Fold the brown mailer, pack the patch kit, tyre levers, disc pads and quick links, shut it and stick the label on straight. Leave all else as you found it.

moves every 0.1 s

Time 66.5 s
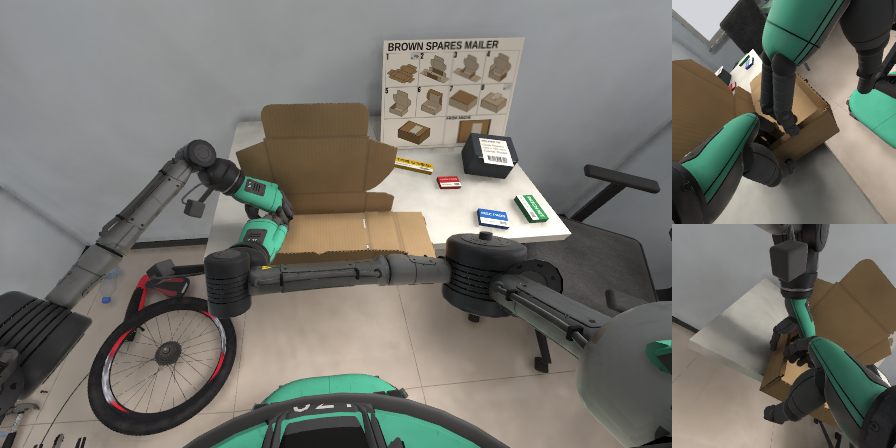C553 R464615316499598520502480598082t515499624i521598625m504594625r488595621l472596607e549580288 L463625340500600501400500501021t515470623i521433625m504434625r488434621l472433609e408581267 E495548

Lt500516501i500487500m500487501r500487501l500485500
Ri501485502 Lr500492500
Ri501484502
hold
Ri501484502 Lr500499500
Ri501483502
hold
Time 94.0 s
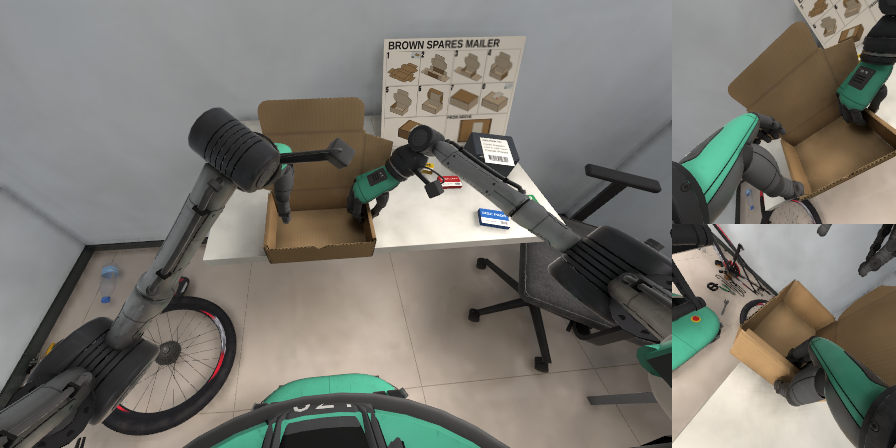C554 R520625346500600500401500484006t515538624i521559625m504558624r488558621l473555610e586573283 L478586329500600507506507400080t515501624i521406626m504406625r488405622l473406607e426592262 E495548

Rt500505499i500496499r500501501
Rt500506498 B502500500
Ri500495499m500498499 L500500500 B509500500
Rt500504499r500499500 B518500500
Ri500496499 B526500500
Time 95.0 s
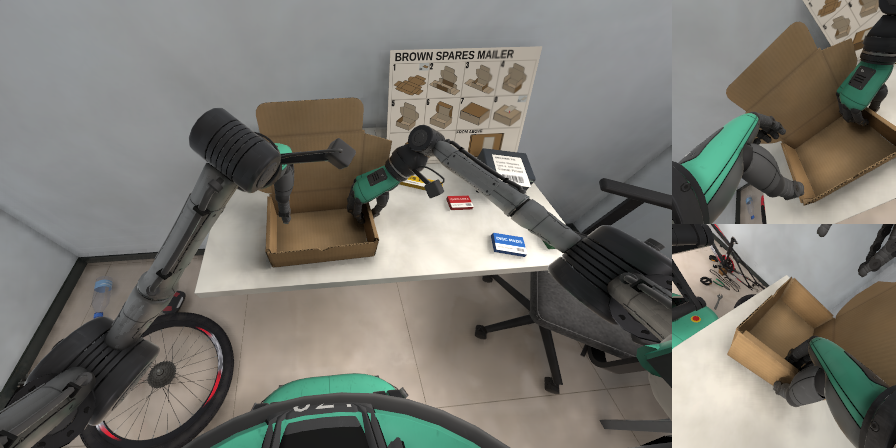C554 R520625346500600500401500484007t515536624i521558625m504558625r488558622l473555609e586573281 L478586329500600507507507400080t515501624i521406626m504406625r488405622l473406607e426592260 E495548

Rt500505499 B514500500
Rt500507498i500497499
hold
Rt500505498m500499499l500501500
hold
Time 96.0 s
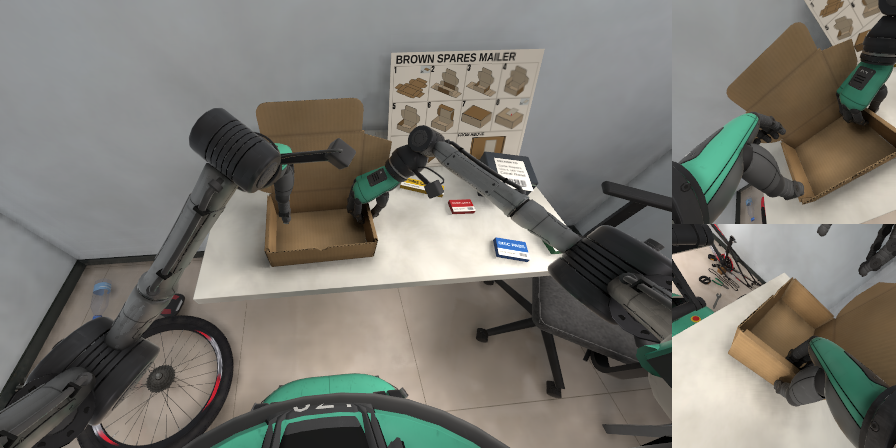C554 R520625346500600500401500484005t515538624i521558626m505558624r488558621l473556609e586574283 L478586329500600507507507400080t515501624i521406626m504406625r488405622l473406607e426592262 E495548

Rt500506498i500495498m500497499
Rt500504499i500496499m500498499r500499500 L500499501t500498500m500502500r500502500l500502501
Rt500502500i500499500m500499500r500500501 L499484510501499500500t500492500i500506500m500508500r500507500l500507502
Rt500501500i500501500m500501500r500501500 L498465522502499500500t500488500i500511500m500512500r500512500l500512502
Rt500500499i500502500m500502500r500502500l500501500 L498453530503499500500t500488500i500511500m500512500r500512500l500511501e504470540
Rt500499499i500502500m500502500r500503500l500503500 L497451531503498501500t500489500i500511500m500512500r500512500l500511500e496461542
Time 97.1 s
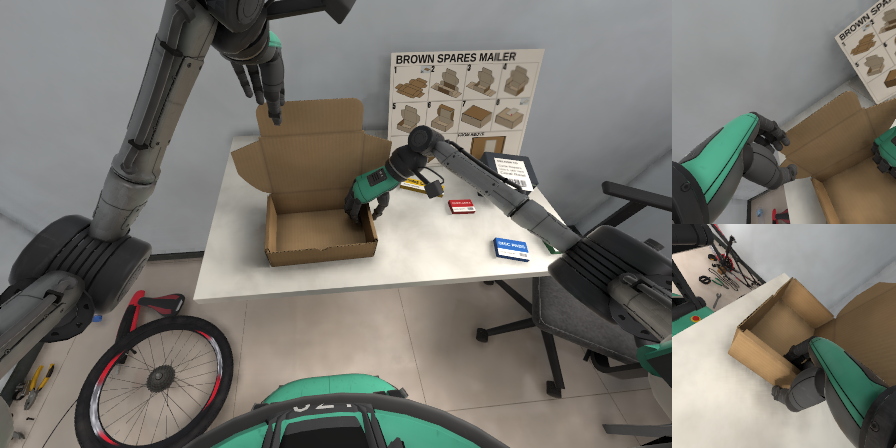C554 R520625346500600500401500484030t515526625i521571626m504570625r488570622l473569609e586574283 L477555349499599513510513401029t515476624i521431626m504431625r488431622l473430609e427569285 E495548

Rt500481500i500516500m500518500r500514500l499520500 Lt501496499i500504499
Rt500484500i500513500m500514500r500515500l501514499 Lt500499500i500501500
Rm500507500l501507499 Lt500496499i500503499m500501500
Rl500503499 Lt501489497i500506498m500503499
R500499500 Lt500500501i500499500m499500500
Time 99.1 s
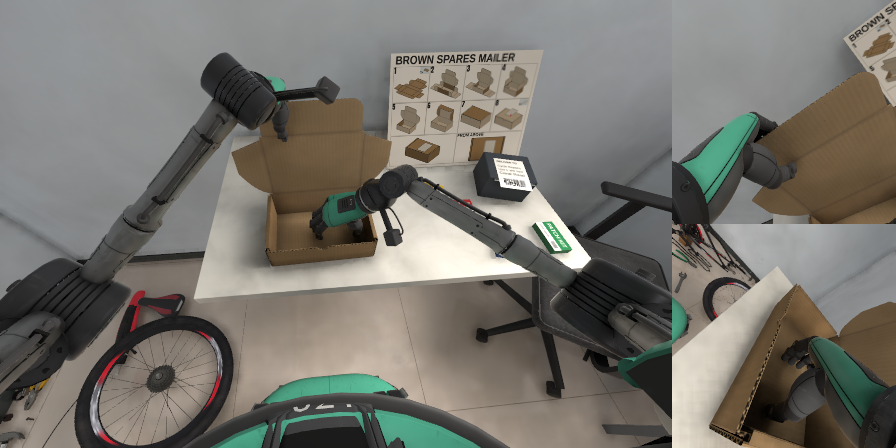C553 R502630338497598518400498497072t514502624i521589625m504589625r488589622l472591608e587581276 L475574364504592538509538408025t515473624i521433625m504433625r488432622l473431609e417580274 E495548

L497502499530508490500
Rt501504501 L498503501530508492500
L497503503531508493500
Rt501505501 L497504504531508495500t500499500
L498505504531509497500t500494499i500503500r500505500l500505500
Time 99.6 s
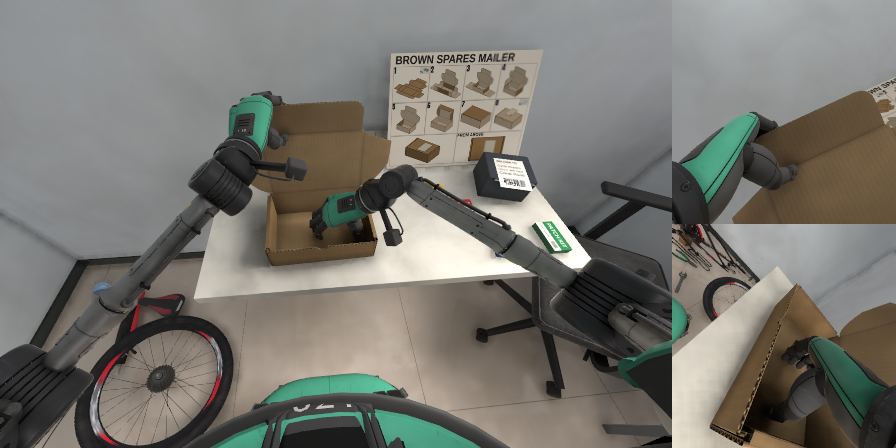C553 R502630338498598518400498497072t514502624i520589625m504589625r488589622l472591608e587581276 L474573365524557578506580440030t515477625i521431625m504433625r488432622l473431609e410591252 E495548

Rt502506500 L499506504528508498500t501489498i500505499m500501500
Ri501501500 L500507504522507499500t501487498i500506499m500502500
L498510505517505500500t501487498i500506499e601524473
Rt502507501 L497511505515504500500t500489498r500501500e595509486
L497511503515504499500i500506499m500501499l500501500e570499497
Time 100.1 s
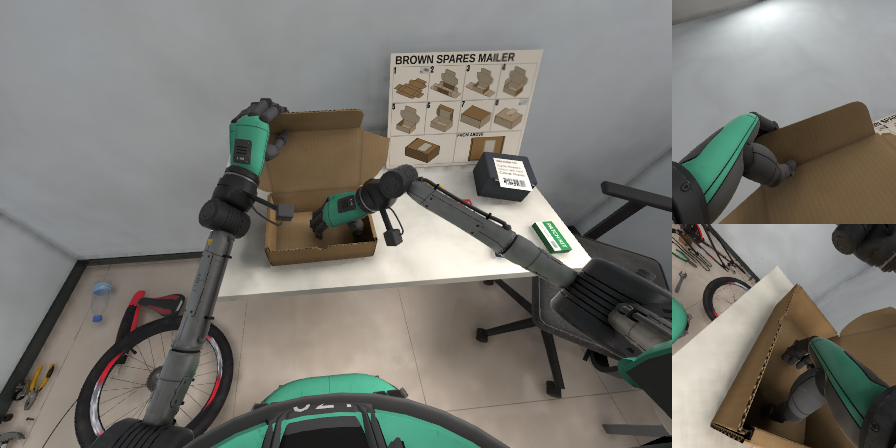C553 R502630338498598518400498497072t514503624i521590625m504589625r488589622l472591608e587581276 L474574365536524590501596473021t516470624i521433625m504435625r488437622l473436609e445604236 E495548

L497515501512503499500t500497499i500505499e536497502
L497519499508503499500t500501500i500504499m500499500e511499500
Rt503507501 L498519493503502499500i499502500e498502492
Ri501499500 L499516488499501499500t500507501i499500500m500498501r500495500l500494500e492503484
L500514484496500498500t500505501i499501500e488503480
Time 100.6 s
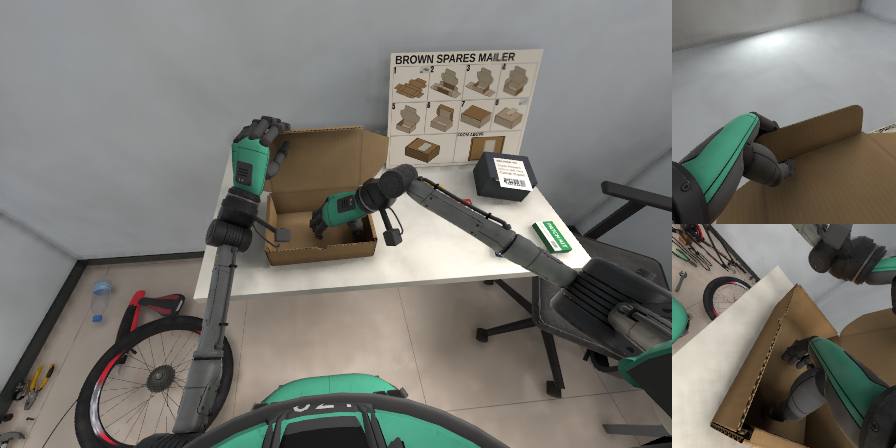C554 R502630338498598518400499497071t515503624i521590625m504589625r488589622l472591608e587580276 L475579361541513590501599485023t515469624i521430626m504433625r488435622l473434609e451604233 E495548

Ri501499500 L500515484495500498500r500497499e487503478
L501518484493500499500i499506500r500500499l500499500e487502477
L501516485491499499500i500507499m500505499e488501476
Rt503508501 L501499484488496499500i500507499m500507498r500505499
Rt503508500 L501482484485493500500m500508498r500508499
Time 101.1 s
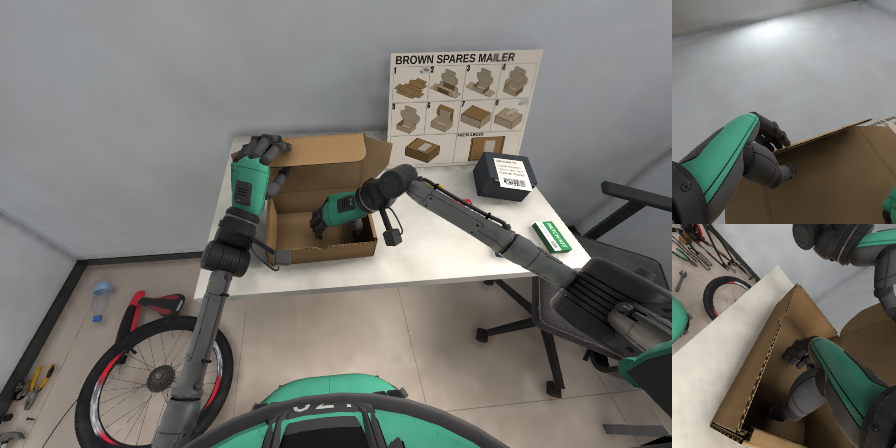C553 R502630338498598519400499497072t515503624i521590625m504589625r488589622l472591608e587580276 L476582350540523589502597474027t515473624i521433626m504429626r487427622l473429609e443605221 E495548

Rt503509500 L502474486481491501500i500504499m500508498r500508498l500502500
Ri501498501 L502474488478489502500r500504499e443492515
L502478489477489502500m500502499r500499500e468494523
L504483491479491503500i500499500m500498500r500498501e491498525
Rt503510501 L503488494484493503500i500497501m500497501e501499523
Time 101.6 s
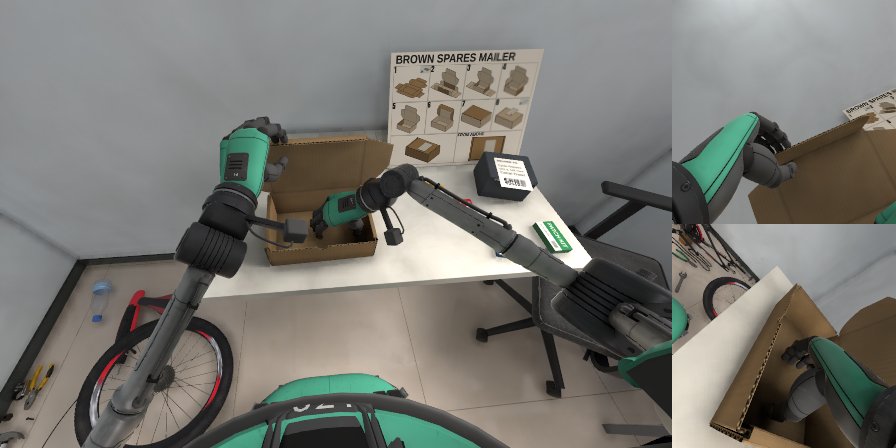C554 R502629338497598518400498497071t515503624i521590626m504589625r488589622l472591608e588580276 L477571343523556580506581442022t515473624i521436625m504436624r487433621l473431609e424602227 E495548

L501494498
Ri501497500 L499499501497499500500
L499501502499500500500
hold
Rt502510501 L494503499494500498500t500504500i500496500m500497500r500497500l500497500
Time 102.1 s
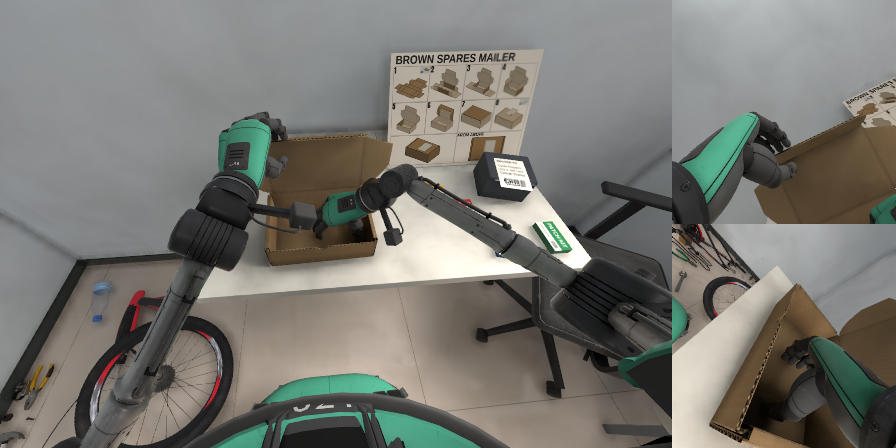C554 R502629338498598518400498497071t515503624i521590625m504589625r488589622l472591608e587580276 L477570341520562576506577436024t515473624i521434626m504433626r487433622l473431609e424602230 E495548

Rt502511501 L476509490476499492500t500509500i500491499m500490499r500491500l500491500
Ri500497501 L459516482460498487500t500514500i500486500m500486499r500490500l500489500
Rt502511500 L454522481456500484500t500517500i500484500m500482499r500483500l500484500
Rt502508500 L455528486461502482500t500514500i500486500m500480498r500485500l500487499
Rt501506500i500497500m500499500 L456535495472502481500t500509500i500491500m500491500
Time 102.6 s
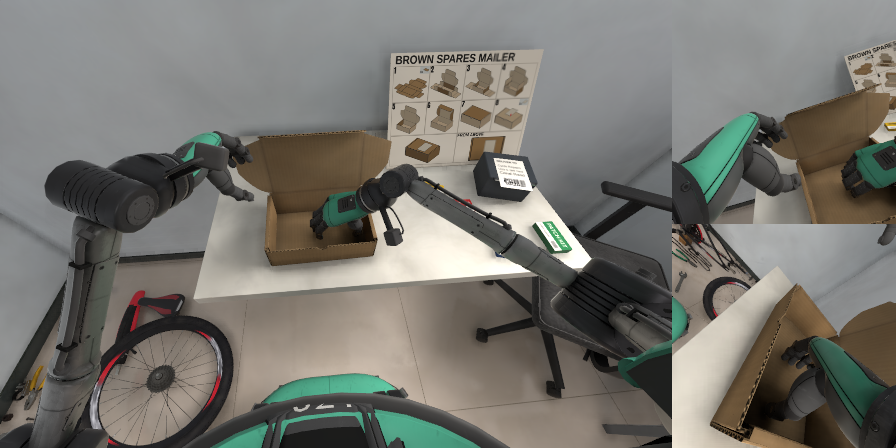C554 R502629338498598518400498497071t515504624i521590626m504589625r488589622l472591608e587580276 L459580332537588530518525405065t515492624i521414626m504410624r487413622l473411609e416599236 E495548

Rt501510500i500495500m500497500 L456538504483501479500i500496500m500500501r500497500l500498499
Rt501513500i500493500 L458536516491500479500m500505501l499497499
Rt501512501i500494500 L460530527496498479500i500501500
Rt501509501i500496500m500501500 L462523539500496480500
Rt501507501i500497500 L464517546502494481500
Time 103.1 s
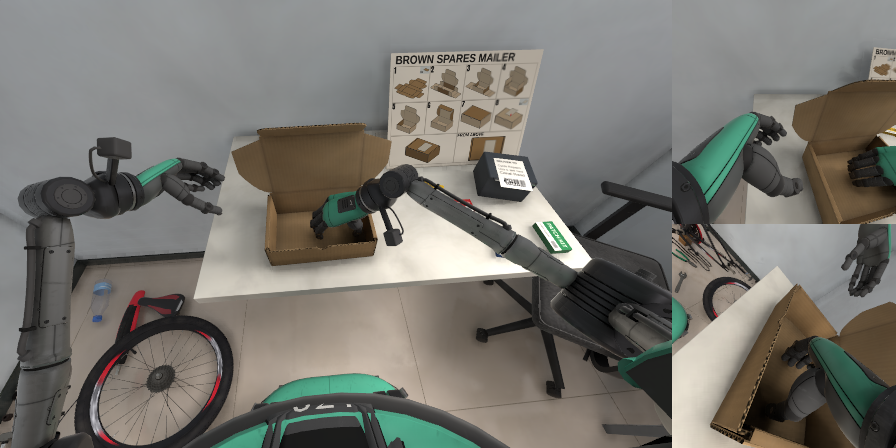C554 R502630338498598518400498497070t514503624i521589625m504586625r488589622l472591608e588581276 L439595341568571516522501403070t515496624i521411626m504410625r487410622l473411609e416599234 E495548

Rt501506500i500498500 L468513549504494483500
Rt501505500m500501500 L477511548505494484500e511496534
Ri501499500 L494509547504496487500
Rt501504500m500501500 L512507543503499490500
L525505536502501493500
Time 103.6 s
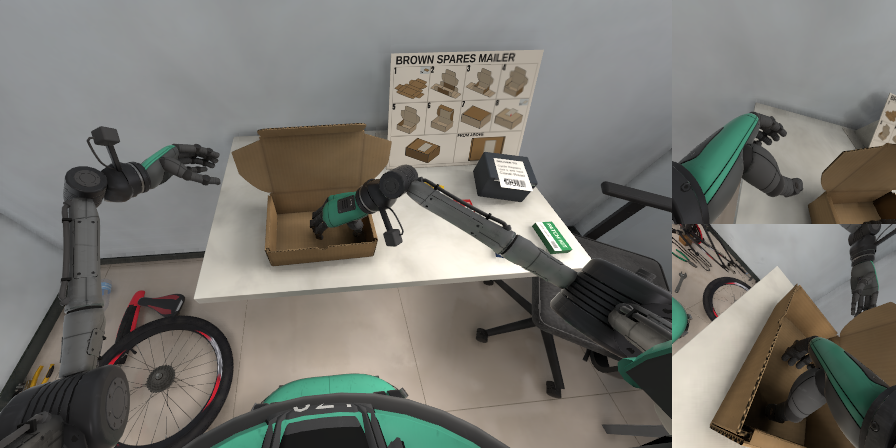C554 R502630338498598518400498497071t514502624i521589625m504588625r488589622l472591608e588581276 L432600365584549524528500404070t515496624i521411626m504411625r487410622l473411609e421596251 E495548

L532504526502502496500
Ri500500501 L535503515501503499500e504498508
L530502504500502500500e499501498
Rt501503501 L518501491
L509501481
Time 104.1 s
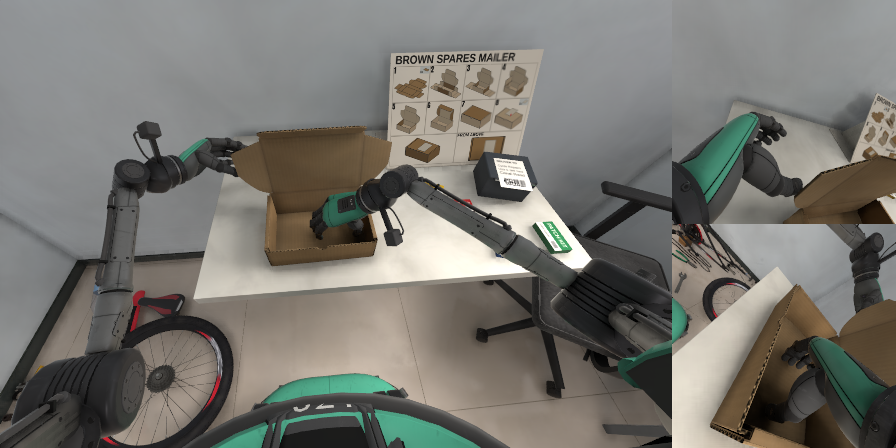C554 R502630338497598518400498497071t514502624i521589626m504588625r488589622l472591608e587581276 L447600370586545522524500403070t515495624i521411626m504411625r487410622l473411609e424596254 E495548

L505502477
L505503477500501500500
Rt501506501i500499500 L507504477
Rt501508501i500498500m500499500 L509505479t500503500
Rt501509501 L513505481t500505500
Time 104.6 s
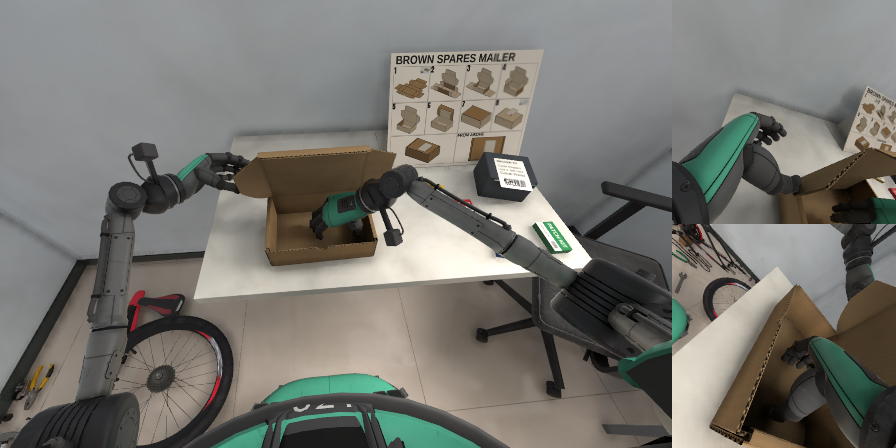C554 R502630338497598518400498497071t514502624i521588626m504588625r488589622l472591608e588581276 L450601357586545522524500403065t515491625i521411626m504411625r487410622l473411609e425601242 E495548

Rt501510500i500497500 L516503486t500507499
L520500493t500509499e500502490
Rt501509500 L523498500t501509499e496500497
Rt501507501i500498500 L523497508500500498500t501508499e500499504
Rt501506501m500501500 L521497514500500497500e505499510
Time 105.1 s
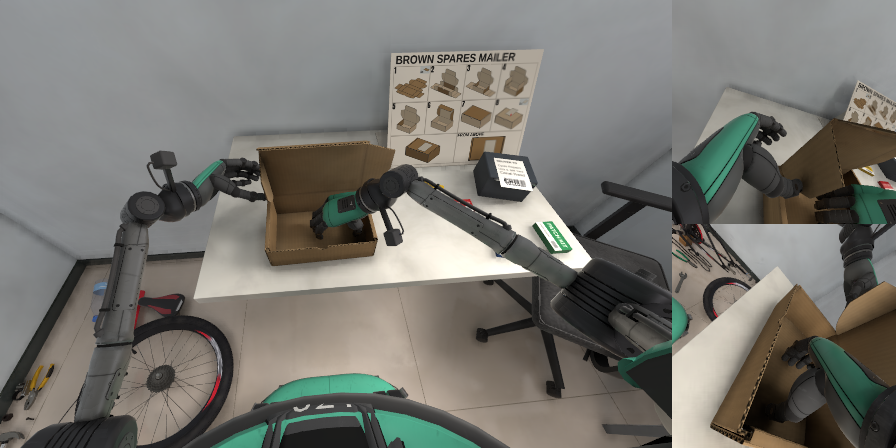C554 R502630338497598518400498497071t514502624i520589625m504588625r488589622l472591608e588581276 L460601354587544521524500403072t514498624i521411626m504411625r487410622l473410609e425602238 E495548

Rt501505501i501499500 L520497517501500496500e502498513
L518499518501500496500t502501501e499497514
Rt501504500 L515500520501499496500t503499501e502497516
L512500523501499496500t503497501e505496518
L510502525501500497500t503495501e501494520
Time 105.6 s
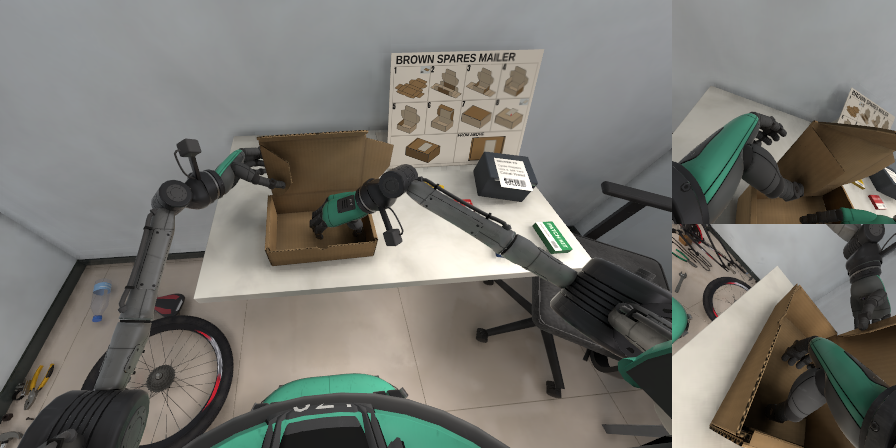C554 R502630338498598518400498497072t514502624i521588625m504588625r488589622l472591608e588581276 L468600363590538522524500403076t514501624i521411626m504411625r487410622l473410609e426600246 E495548

L507504526500500498500t503495501e497492521
Ri500500501 L502506526500499499500t502494501e499491521
L500505523t501494500
Rt501503501 L500504514t500493500
Lt499492500
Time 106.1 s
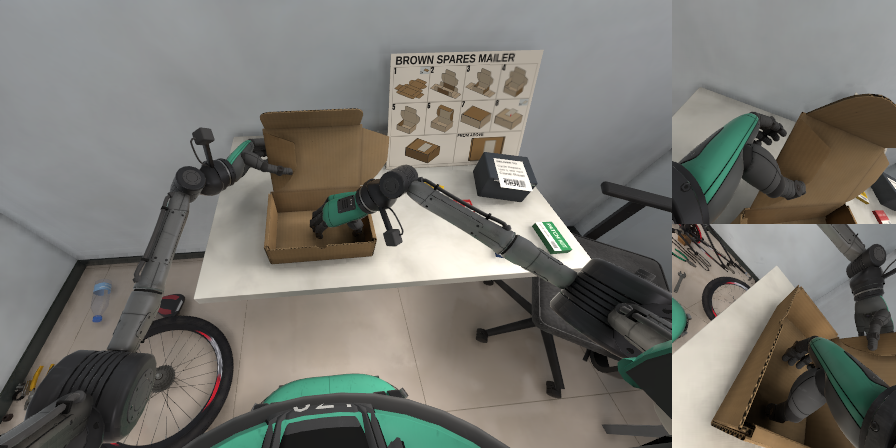C553 R502630338497598519400498497071t514503624i519589626m504588625r488589622l472591608e587581276 L470601374591535522523500403075t518501624i521411626m504411625r487410622l473410609e427596256 E495548

Ri502500500 Lt498491501
Rt501504501i502499500 L499501497t497490501
Rt502508501i502497500m500499500 L496499481499499502500t497489501
Rt502510500i501496500 L490497465499499504500t497490500
Rt502511500i501495500m500498500 L482496460499500505500
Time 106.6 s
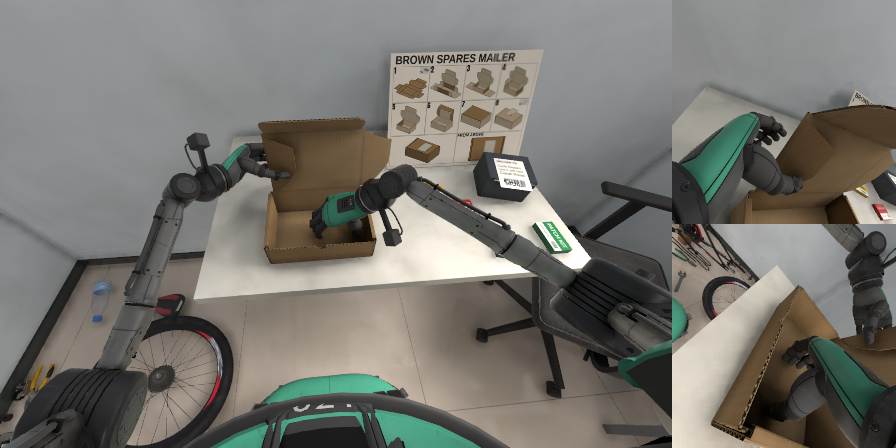C554 R502630338498598519400498497070t514503624i520590625m504588625r488589622l472591608e587581276 L468600366590538523525500403066t515492625i521411626m504411625r487410622l473410609e424598248 E495548

Rt501510500i501495500m500499500 L475497465498501506500
Rt501507501i501496501 L466498476498501505500t499501500
R501504499t502506501i501497501m500501500 L460498482498501505500t500505500
R501483499t502505500i501498500 L456497481498501508500t501506500
R502460499498500501500t502504500 L458496476498503512500
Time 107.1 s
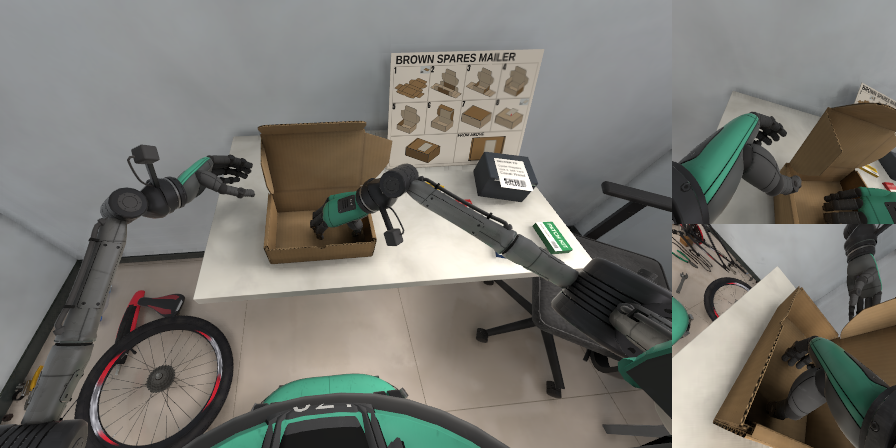C554 R502628337498598517400498497065t515508625i520588626m504587625r488589622l472591608e588580275 L450599352585549521524500403068t514493624i521411626m504411625r487410622l473410609e411597235 E495548

R505446501498503503500t500497500i501502500m500502500 L467496468499507517500
R513449501495508506500e517484502 L482497464502514521500
R529461504488518512500 L505500465509524525500t500501500
R544471508481528518500 L525503468514533526500
R554478509477534522500 L536505469516538526500
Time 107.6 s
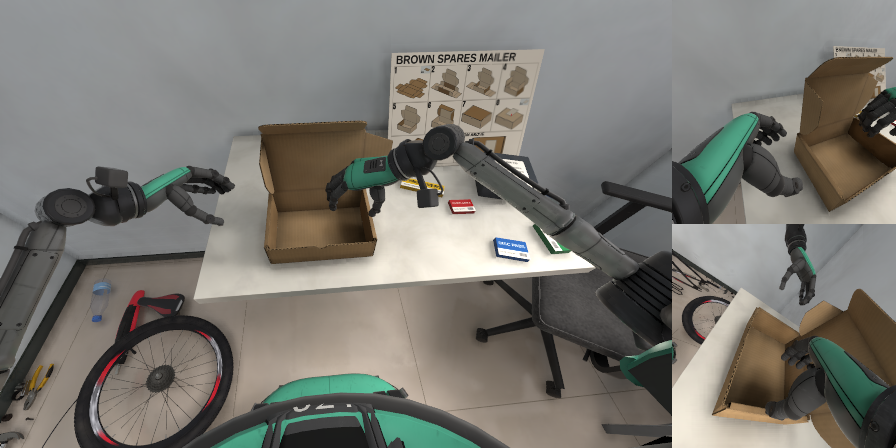C554 R513604338484599504404483523070t515505625i521590626m504589625r488589622l472591608e600573272 L445600335564577505490515402070t515496624i521411626m504411625r487410622l473410609e398589228 E495548

R557481510476537524500 L540504471517539526500
R556484513476538524500 L542505477518539526500
R552487518476537523500 L544507487518539526500
R545493529477536523500 L545508503517538525500e512500547
R537501540478535522500 L546510516516536523500
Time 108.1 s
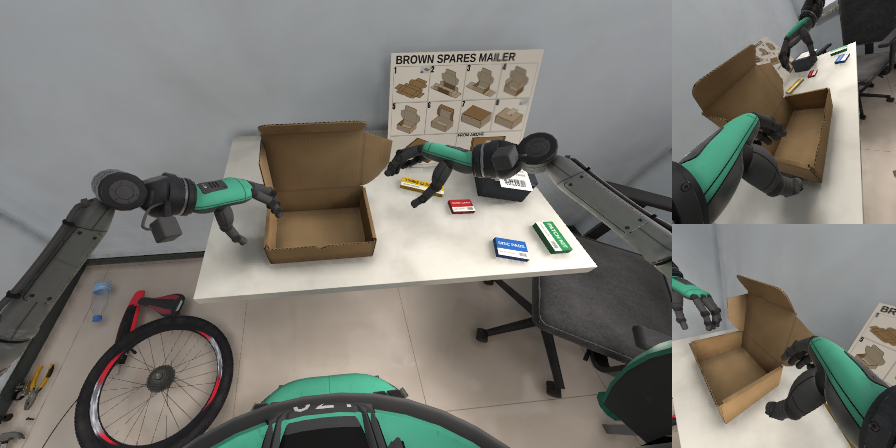C554 R538596346441580492452473584070t515505625i521590626m504589625r488589622l472591608e613568255 L465604326523597503422520441070t515496624i521411626m504411625r487410622l473410609e396585241 E495548

R530507550478534522500 L546512523515534521500
R522509555479532521500 L540519522513529519500
R512509554483527518500e482510524 L526531515509519512500
R499509549487519515500e476510529 L512542507505509506500
R482507544493509512500e466514534 L503547502
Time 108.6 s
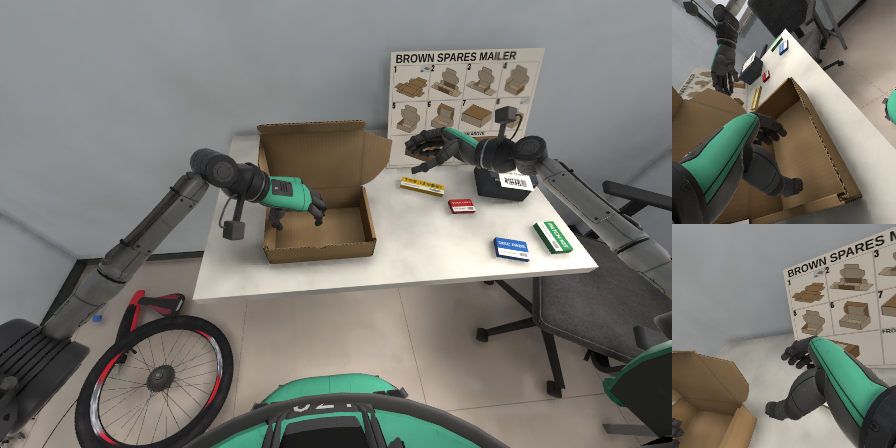C554 R547598373415552505505498600070t515505625i521590626m504589625r488589622l472591608e605573263 L480617335499599517402502483070t515496624i521411626m504411625r487410622l473410609e408586259 E495548

R473506536498502508500e463513533 L501544500
R480504521501500504500e476507520 L500534500
R492501507501500501500 L500521500
L499512499
hold
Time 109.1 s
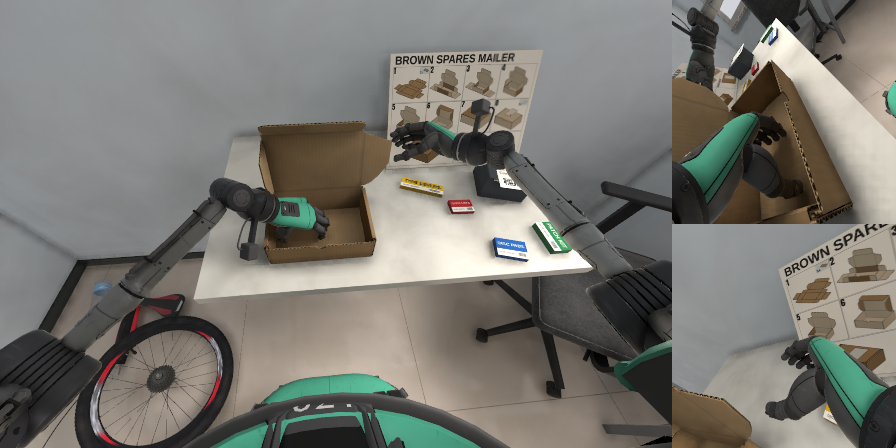C553 R540599383411545506507500600070t515505625i521590626m504589625r488589622l472591608e595577273 L481630336499598518402502482072t514498624i520411625m504411625r487410622l473410609e410589258 E495548

Lt501497501
hold
Lt501496501
hold
R500502503 Lt501496500
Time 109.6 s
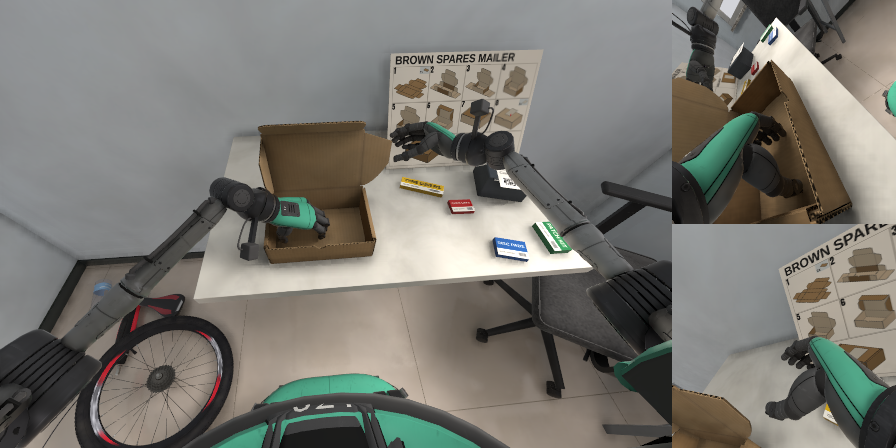C553 R540600383411545506507500600070t515505625i521590626m504589625r488589622l472591608e595577273 L481630336498598518402502482072t514497624i521411625m504411625r487410622l473410609e410589258 E495548

R499502504 Lt501497500
R499501503 Lt501493500i500503500m500502500
Lt501490500i500505500m500503500
Lt501492501i500504500m500501500
Lt501494501i501503500
R489502500 Lt501495501i501502500m500499500
